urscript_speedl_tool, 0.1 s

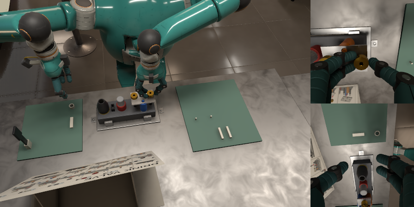R -292 615 493, 1 100 0, -14 0 99, 48, tips 0 -33 146, 12 32 146, -12 32 147. L -12 696 534, 0 100 0, 100 0 8, 20, tips 0 19 146, 12 -18 147, -12 -18 147. Base. Camera 821, 1 82 57, 100 -1 0

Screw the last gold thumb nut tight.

speedl(in_tool([0.000, 0.000, 0.000, 0.00, 0.00, 0.00]), a=5) # right
rq_move(157) # right
set_thumb([0.000, 0.000, 0.000]) # right
set_index([0.000, 0.000, 0.000]) # right
set_middle([0.000, 0.000, 0.000]) # right
speedl(in_tool([0.000, 0.000, 0.000, 0.00, 0.00, 0.08]), a=5) # left
rq_move(246) # left
set_thumb([0.000, 0.031, -0.007]) # left
set_index([0.000, 0.015, 0.000]) # left
set_middle([0.000, 0.000, 0.000]) # left
set_base([0.000, 0.000, 0.00])
